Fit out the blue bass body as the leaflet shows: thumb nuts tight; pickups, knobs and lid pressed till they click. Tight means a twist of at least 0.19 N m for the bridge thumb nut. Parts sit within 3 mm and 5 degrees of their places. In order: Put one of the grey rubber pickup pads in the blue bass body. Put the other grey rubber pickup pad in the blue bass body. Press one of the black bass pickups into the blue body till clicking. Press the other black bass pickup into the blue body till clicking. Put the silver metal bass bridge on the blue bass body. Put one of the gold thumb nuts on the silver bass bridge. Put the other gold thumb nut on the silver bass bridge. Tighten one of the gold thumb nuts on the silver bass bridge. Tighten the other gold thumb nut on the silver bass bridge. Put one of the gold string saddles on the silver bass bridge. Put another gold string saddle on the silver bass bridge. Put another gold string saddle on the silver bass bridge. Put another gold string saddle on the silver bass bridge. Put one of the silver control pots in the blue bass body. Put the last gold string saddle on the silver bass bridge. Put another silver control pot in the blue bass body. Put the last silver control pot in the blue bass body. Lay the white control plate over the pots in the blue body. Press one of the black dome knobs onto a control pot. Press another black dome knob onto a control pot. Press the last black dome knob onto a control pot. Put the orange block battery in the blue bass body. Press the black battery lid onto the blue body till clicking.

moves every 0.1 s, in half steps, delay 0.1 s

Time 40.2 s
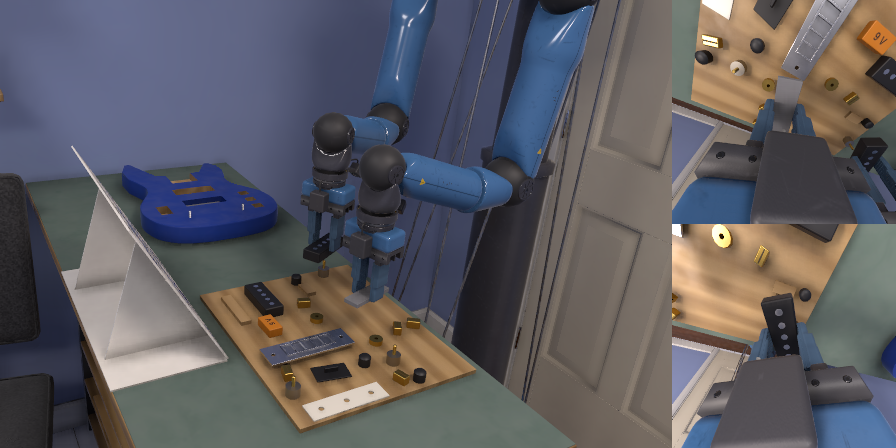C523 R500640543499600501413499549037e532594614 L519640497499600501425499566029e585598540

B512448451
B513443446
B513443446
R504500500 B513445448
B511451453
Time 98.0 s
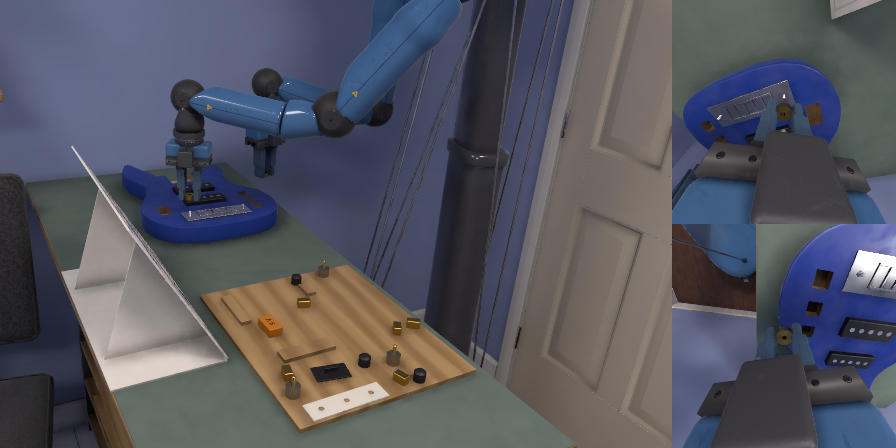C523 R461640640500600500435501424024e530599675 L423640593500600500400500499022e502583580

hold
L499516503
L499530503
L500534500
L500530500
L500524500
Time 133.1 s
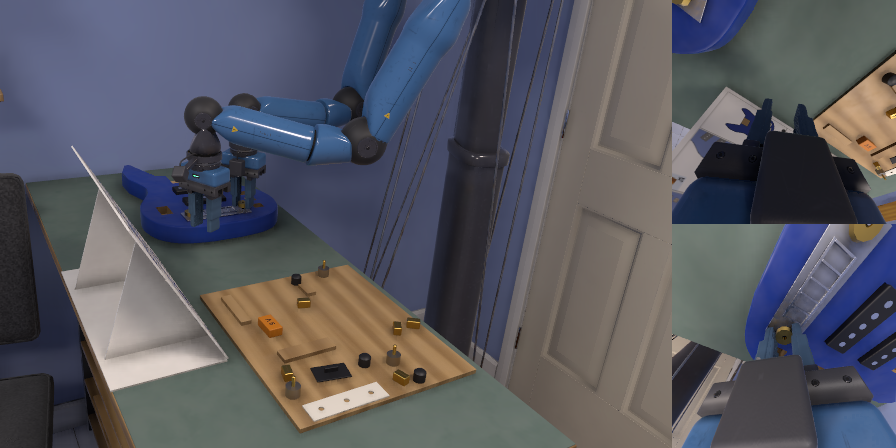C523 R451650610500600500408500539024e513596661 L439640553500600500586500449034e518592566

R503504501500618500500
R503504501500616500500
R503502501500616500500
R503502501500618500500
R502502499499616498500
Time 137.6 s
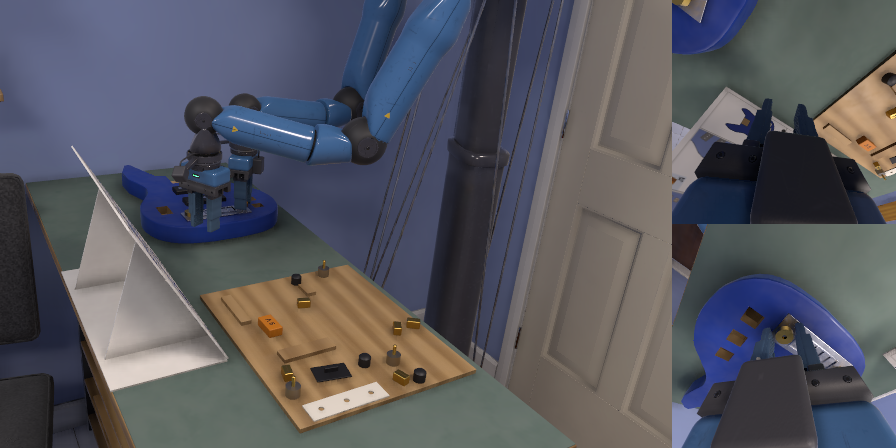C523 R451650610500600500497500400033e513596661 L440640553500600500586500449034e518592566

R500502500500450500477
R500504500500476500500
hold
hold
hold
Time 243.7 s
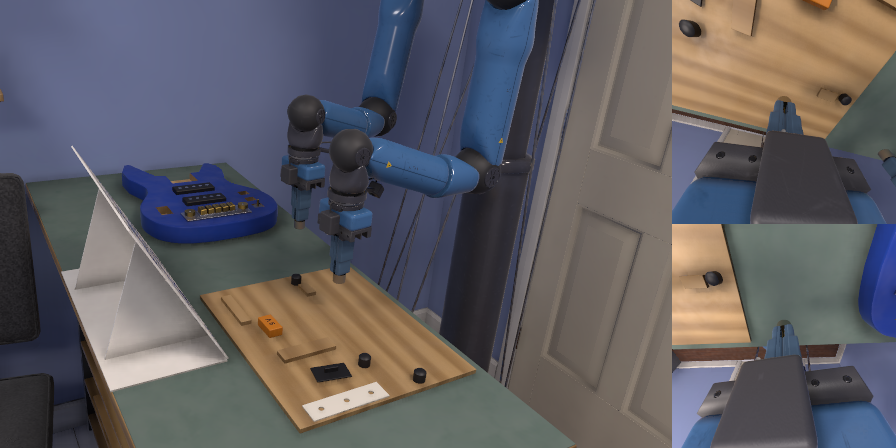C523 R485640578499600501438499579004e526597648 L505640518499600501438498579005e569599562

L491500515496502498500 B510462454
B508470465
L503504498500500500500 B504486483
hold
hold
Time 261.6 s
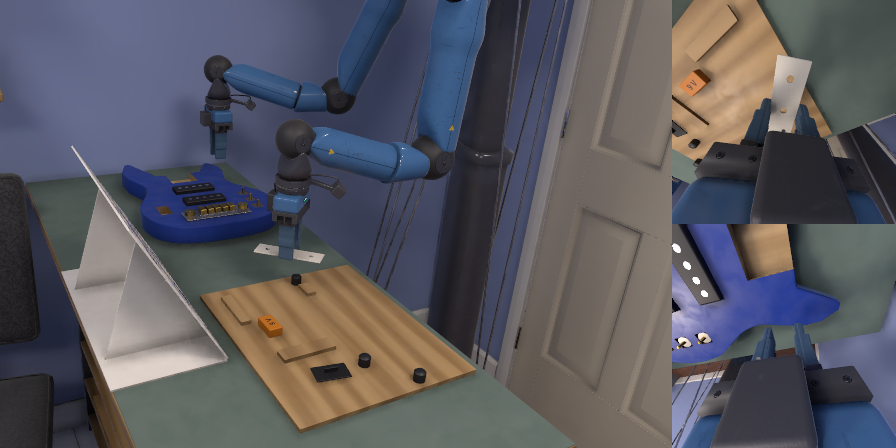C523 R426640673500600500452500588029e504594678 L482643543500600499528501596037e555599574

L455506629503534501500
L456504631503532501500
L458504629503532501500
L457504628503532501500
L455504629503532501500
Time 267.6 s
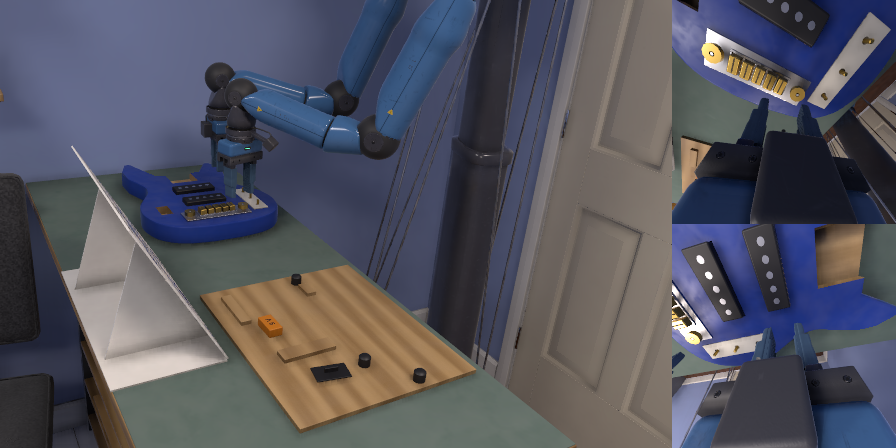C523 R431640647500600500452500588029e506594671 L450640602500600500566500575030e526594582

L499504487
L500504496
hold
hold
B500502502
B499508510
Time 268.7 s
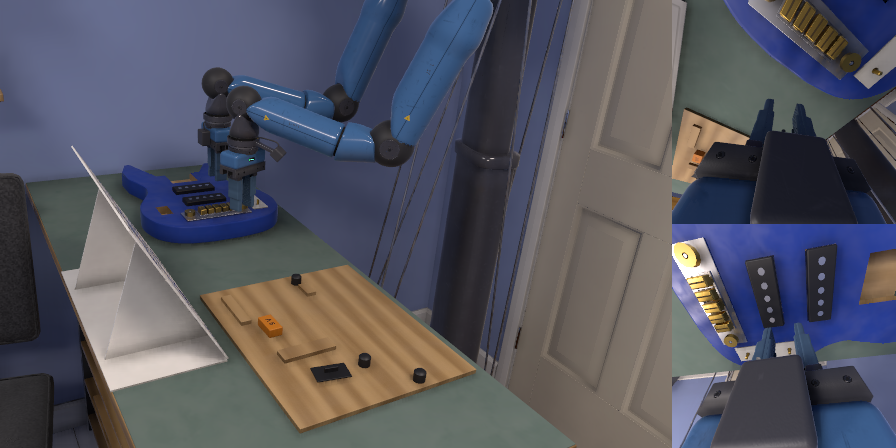C523 R433640624500600499444501583029e506594655 L456640579500600499556501583029e535594568

B494550564
B493553568
B492555570
B492556571
B492556572
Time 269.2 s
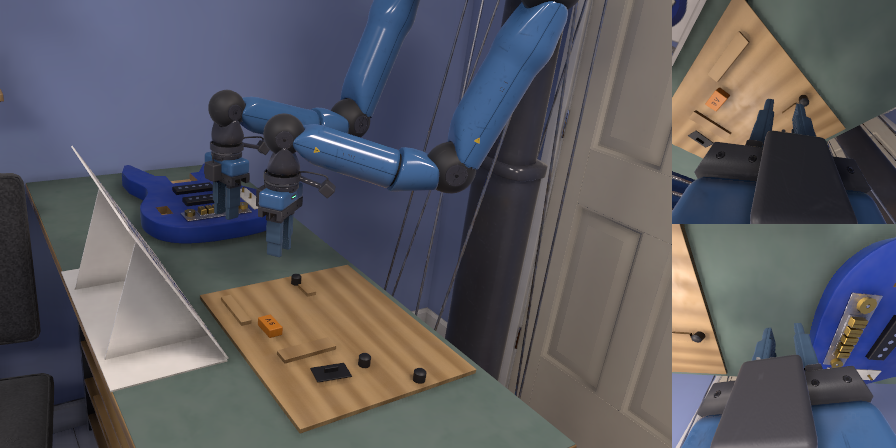C523 R450640565500600500425500567029e513594613 L483640526500600499534501594029e562594536

B492554569
B493551564
B494546559
B495540552
B496534543
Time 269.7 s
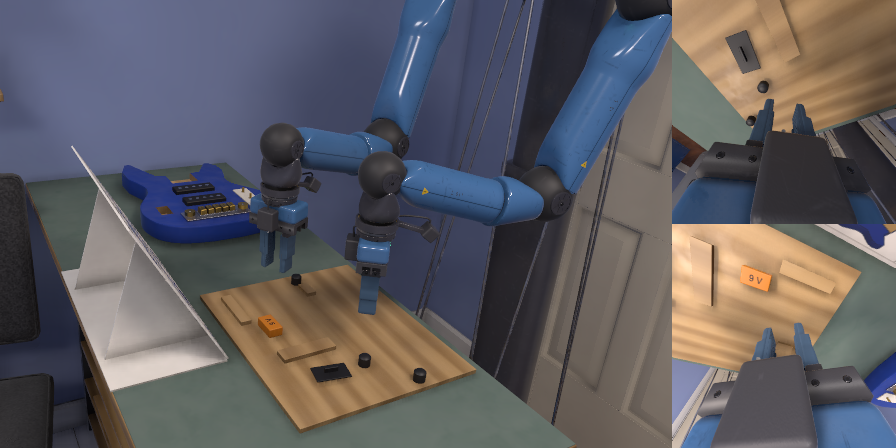C523 R483640510500600500411500545029e531594573 L525640481500600500509500600029e598594511

B498526533
B499518523
B499509512
hold
hold
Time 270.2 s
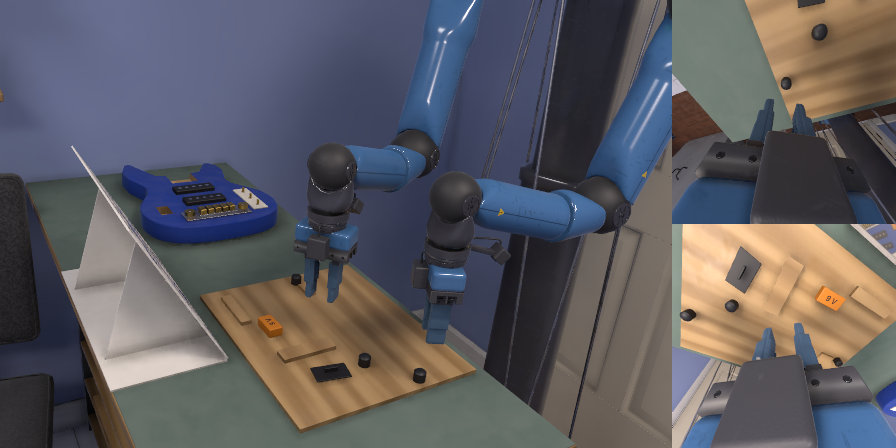C523 R502640489500600500406500535029e542594557 L547640465500600500497500600029e616594503

hold
hold
hold
hold
R499502498 L502502499500492500500
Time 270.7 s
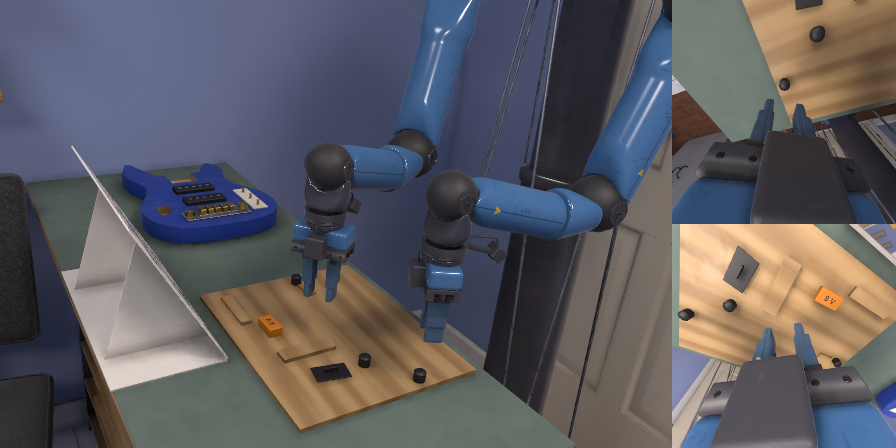C523 R501640490500600500406500535029e542594558 L546640466500600499497501600029e616594503

R493504500 L498504501500484500500
L497504502500470500500
R496504500 L496504500500452500500
L497508499500436500500
L497516499500424500500
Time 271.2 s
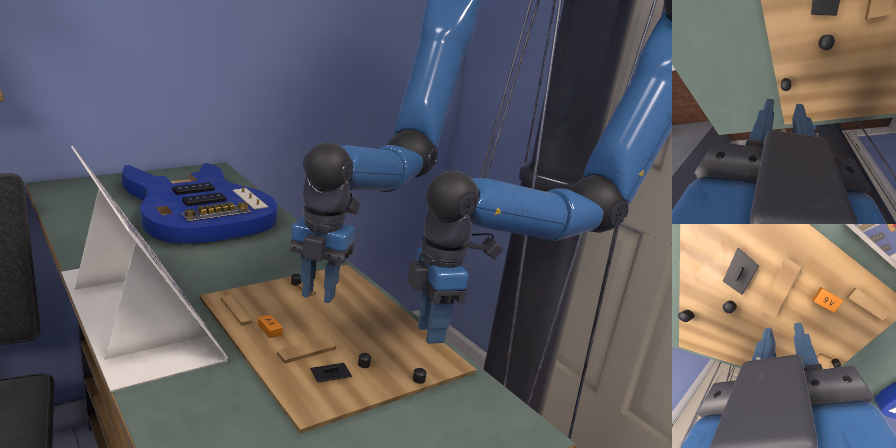C523 R500640490500600500406500535029e542594557 L546640466500600499474501597029e615594503

L496530498500418500500
L494544499500418500500
L496552500500430500500
L497552499499446503500
L497540499499464503500
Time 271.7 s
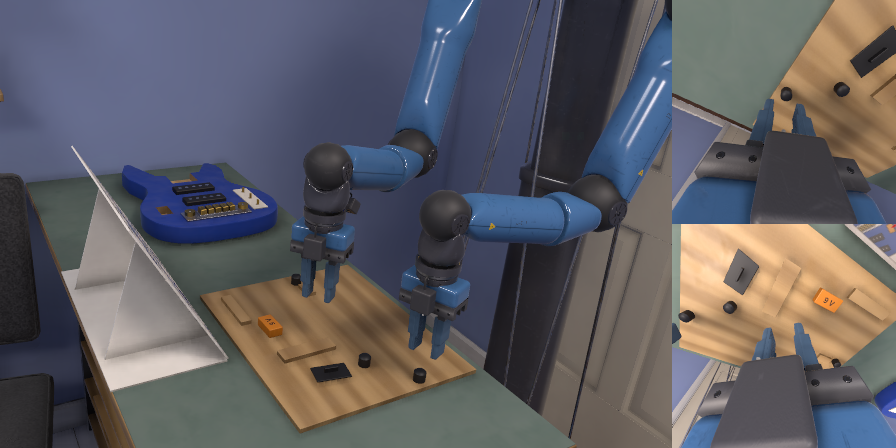C523 R500640490500600500406500535029e542594557 L545649465501600500416501554029e615593503

L500528500500478500500
L500516500500490500500
hold
hold
L501504502500500500500
hold
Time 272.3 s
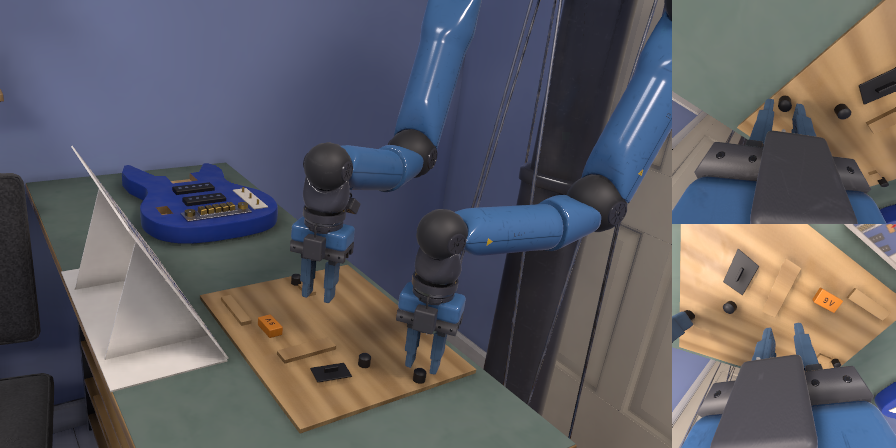C523 R500640490500600500406500535029e542594557 L544655465500600500407500537029e615593503

L500502500
hold
hold
L498514501
L498524501
L498528501
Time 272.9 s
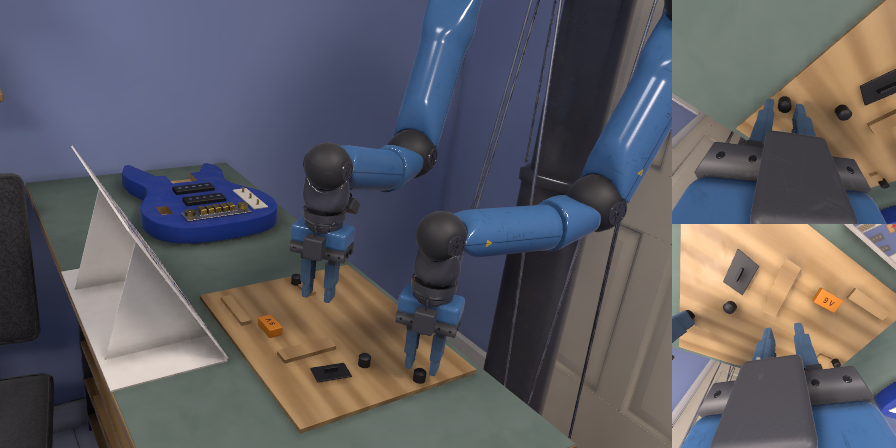C523 R500640490500600500406500535029e542594557 L544656465501600500407501537029e614593503

L498526501
L500518500
L500510500
L500506500
hold
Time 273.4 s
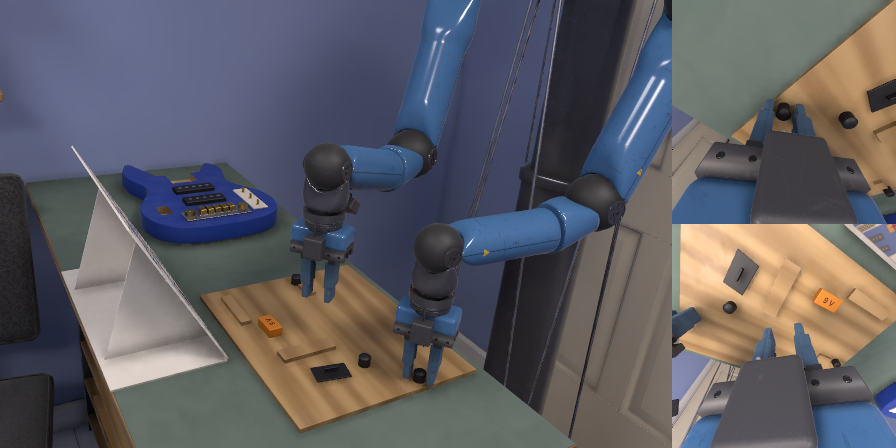C523 R500640490500600500406500535029e542594557 L544660465500600500407500537029e614593503

L500504500500500500479
hold
hold
hold
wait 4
L503494501
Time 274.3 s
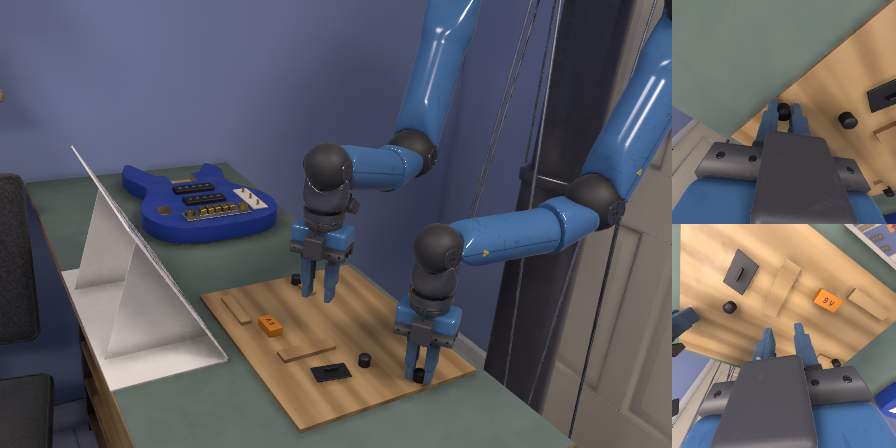C523 R500640490500600500406500535029e542594557 L544661465500600500407500537020e614593502

L506484501
R505504497 L514468503
R510504494 L523452507500498500500
R520502487 L538442512
R531504478 L551438513500496500500
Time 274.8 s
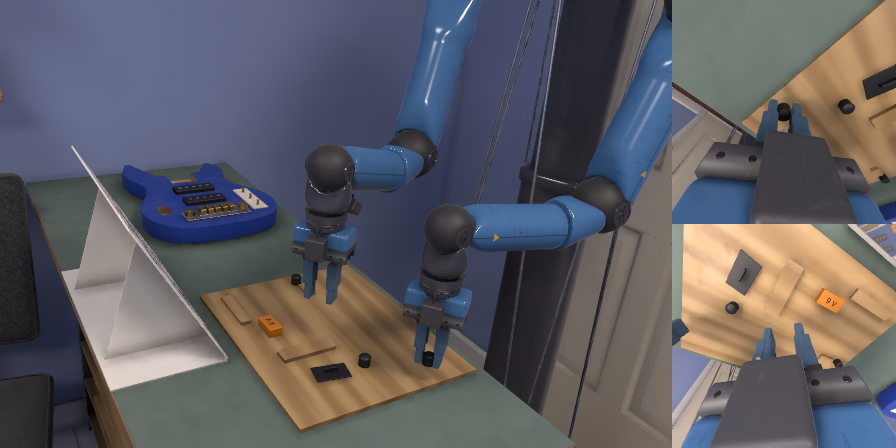C523 R502640488500600500406500535029e542594556 L549649467500600499407500536020e619595505

R542510469 L562450516
R548520463500502500500 L568466519502496499500
R551534461 L565484518501496497500
R551546464 L557496516501496497500
R544550468 L545502512
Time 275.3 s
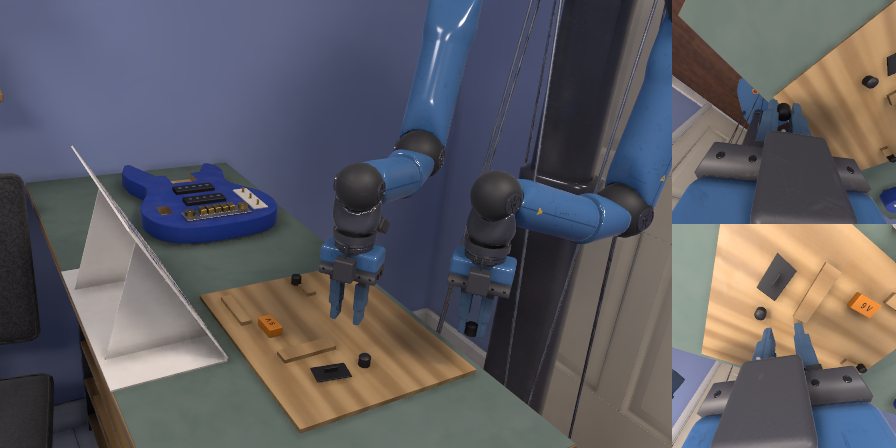C523 R514645479500600500407500536029e545593553 L564640471500600499406500533020e630598510

R534548475 L534504510500498500500
R524538483 L520504506500498500500
R514524489 L509504504
R507514496
hold
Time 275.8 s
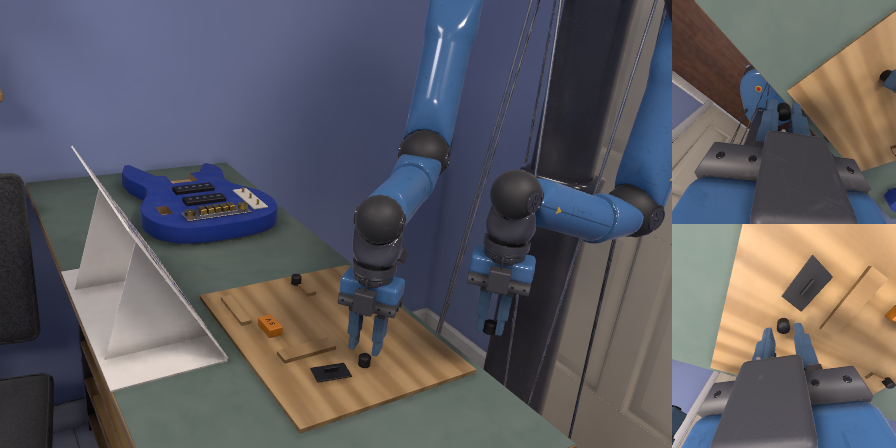C523 R521654474500600500407500536029e547592549 L571640473500600500405500532019e637599514

hold
R498502501500502500500
hold
R500504500
hold
hold
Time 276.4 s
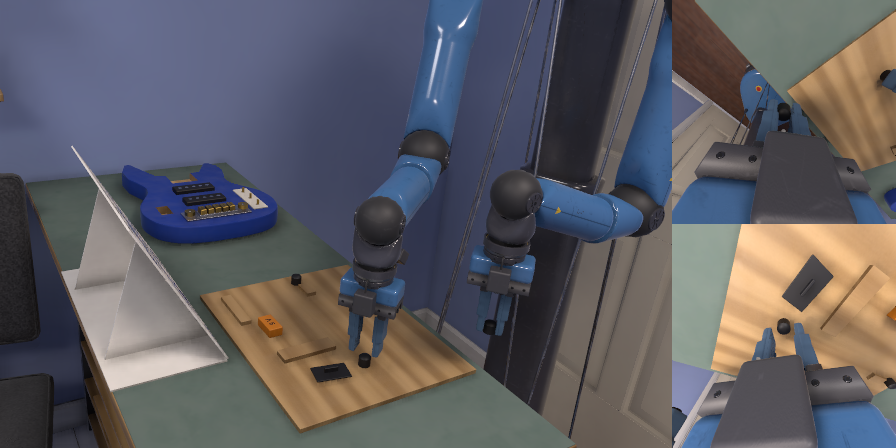C523 R521655474500600500407500537029e547592550 L571640473500600500405500532019e637599514

R500512500
R502522499
R503528501
R500528500
R500520500
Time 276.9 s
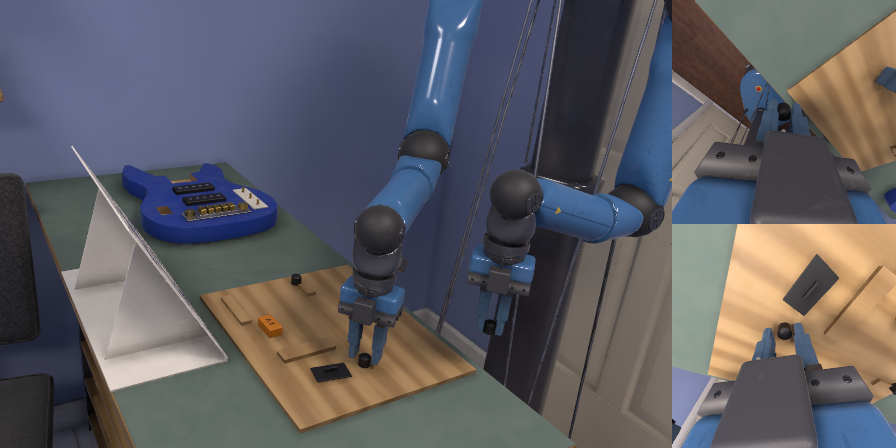C523 R522659474500600500407500537029e547592549 L571640473500600500405500532019e637599514

R500510500
hold
hold
R500504500500500500479
hold
hold
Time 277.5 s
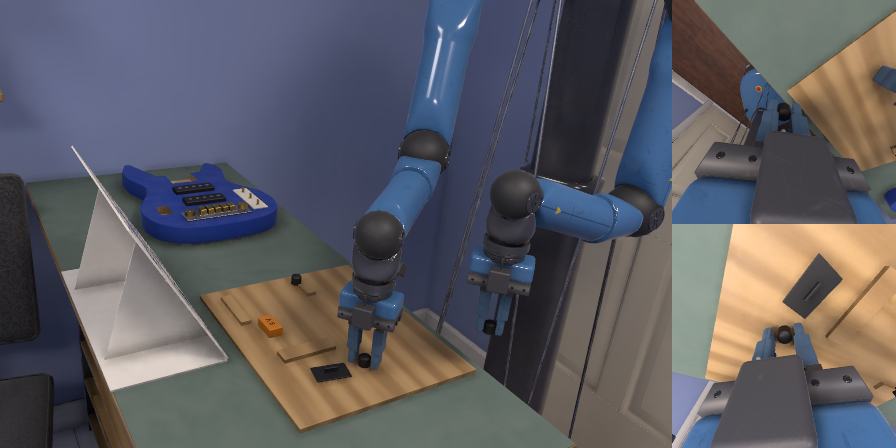C523 R522661474500600500407500537028e547592549 L571640473500600500405500532019e637599514

R500502500
hold
hold
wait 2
R500496500
R498484501
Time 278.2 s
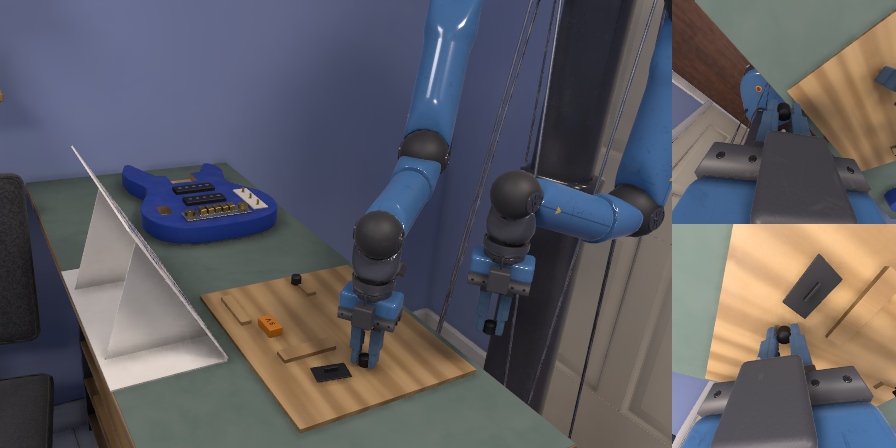C523 R521660474500600500407500537020e547592549 L571640473500600500405500532019e637599514

R491468505 L496504500
R485452509500498500500 L488504503
R472442515 L476502507
R460438520500498500500 L466502509
R447450525500496500500 L453504512
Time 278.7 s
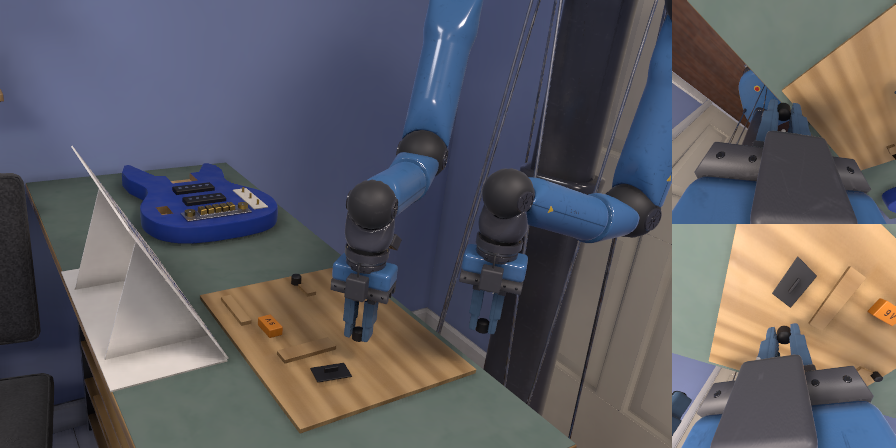C523 R517647476500600500407500536020e546592551 L567640474500600500405500532019e635599513

R438466529500496500500 L441504515
R436482530500496500500 L438504514
R438496529501496502500 L440502513
R447502525501496502500 L449502513
R460502520 L460504511
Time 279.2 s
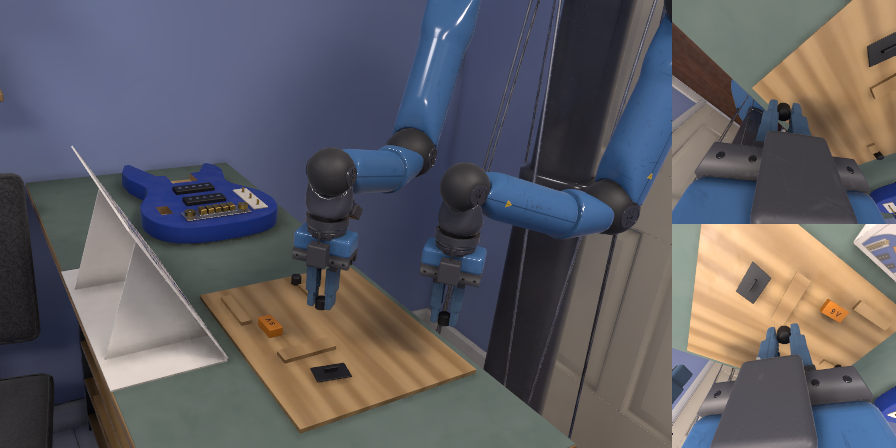C523 R499640485500600499405500532020e540592553 L550640478500600500405501532019e622596509

R475502513500498500500 L474504507
R486504508 L486502504
R496504505 L494502501
hold
R500504500
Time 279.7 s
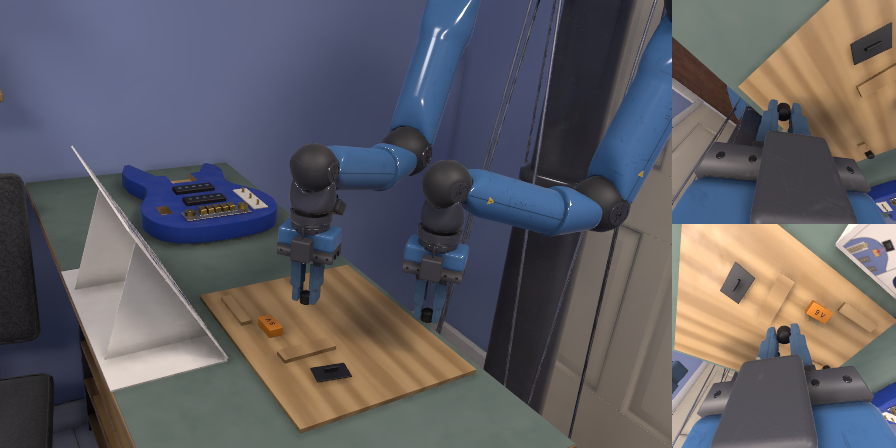C523 R495640487500600499405500531020e538592554 L546640479500600500405500532019e619595508

hold
B500499500
B500495495
B500489487
B499481479
B499473470
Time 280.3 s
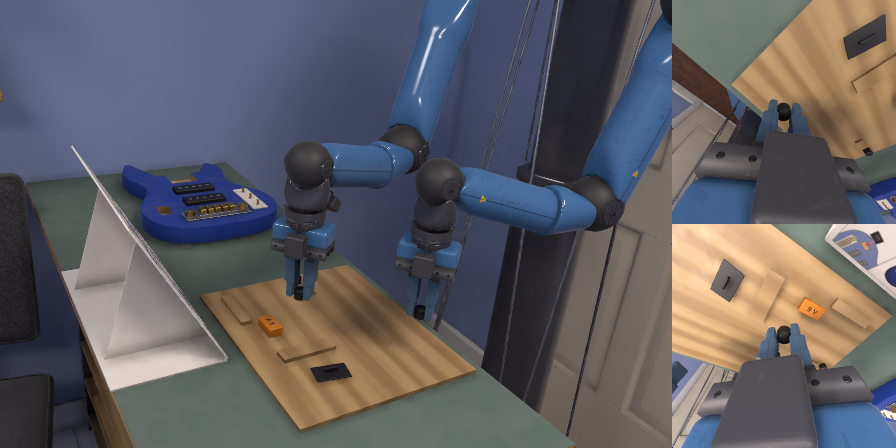C523 R491640491500600500406500533020e536592556 L542640482500600500406500534019e616595510

B499466462
B498460454
B497455448
B497450444
B497447440
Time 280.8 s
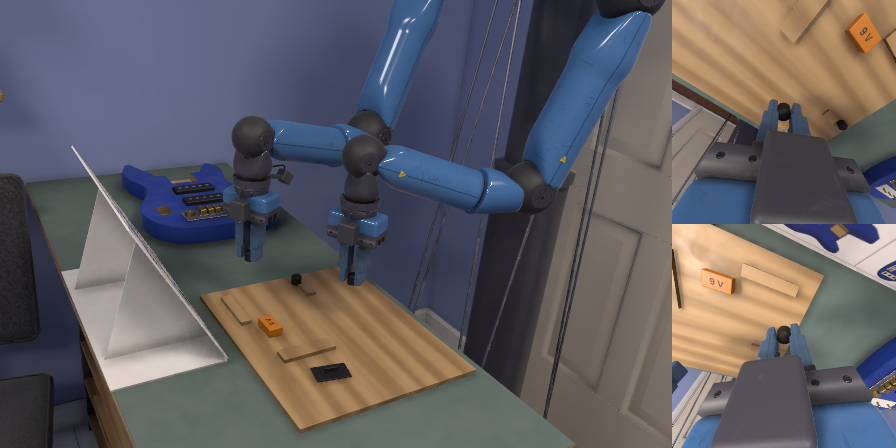C523 R463640528500600500413500549020e521592582 L512640511500600500413500550019e592595523

B496445437
B496444435
B496444435
B496445437
B496447440
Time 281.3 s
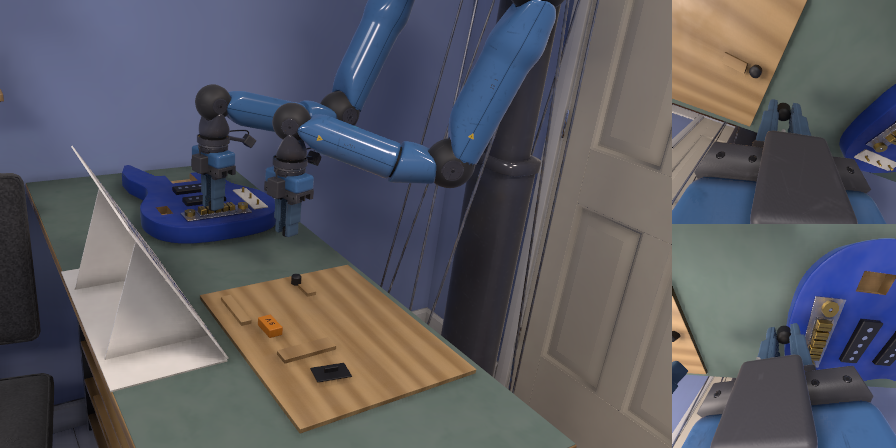C523 R437640588500600499427500569020e506592625 L479640559500600500428500569019e561595551

B497450443
B498455448
B498460454
B498466461
B499473469
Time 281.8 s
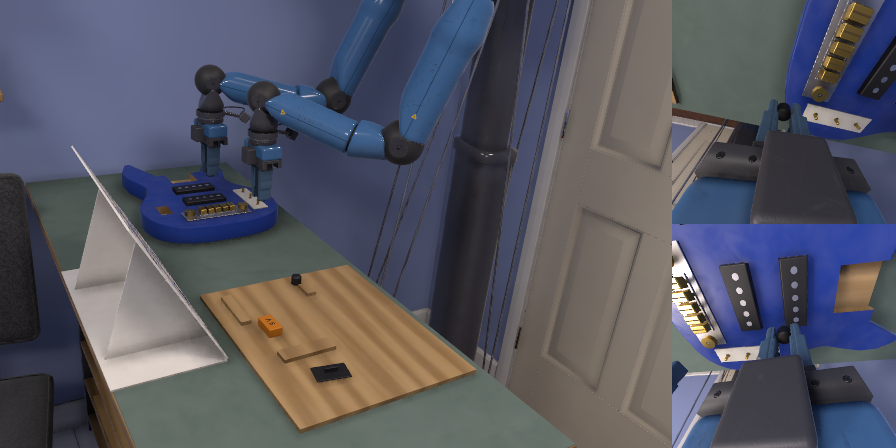C523 R426640642500600499443501582020e501592665 L462640605500600499443501582019e540595581

B500481477
B500488486
hold
R501502494
hold
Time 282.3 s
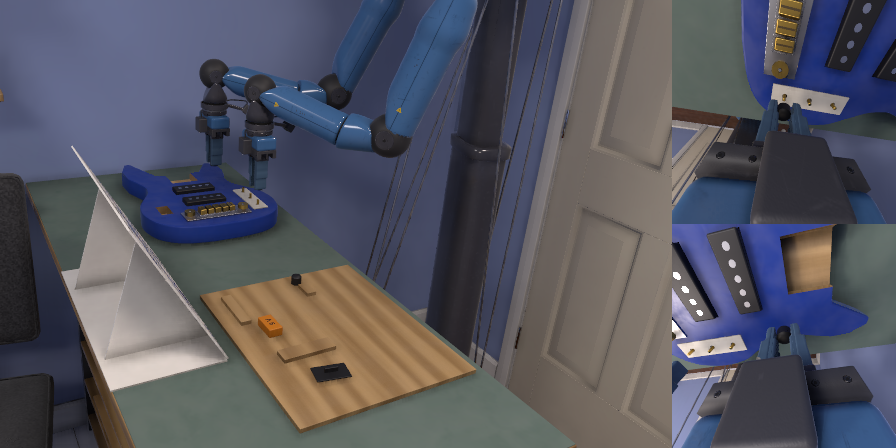C523 R426640657500600499448500585020e502592679 L459640618500600500448500586019e534595593

hold
hold
hold
R500504500 L499500506
R499504494 L499500506
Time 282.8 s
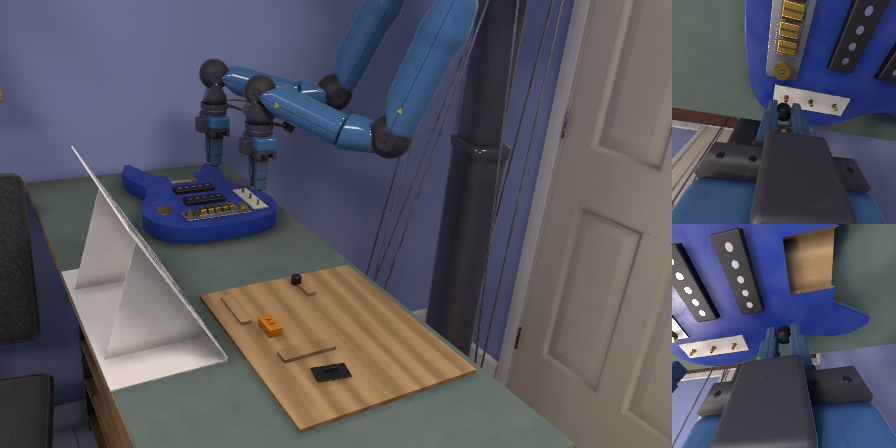C523 R426640657500600500448500585020e502592679 L459640618500600500448500586019e534595593

R498504492 L499500506500502500500
L499502506
L499506503
R500502500 L501510502
L501508502
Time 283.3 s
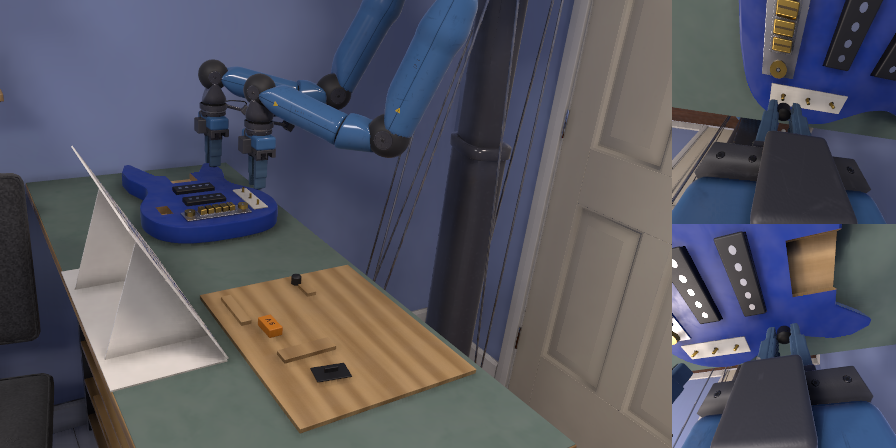C523 R425640656500600500448500585020e501592679 L459640619500600500449500586019e533595593

hold
hold
hold
hold
L501504497
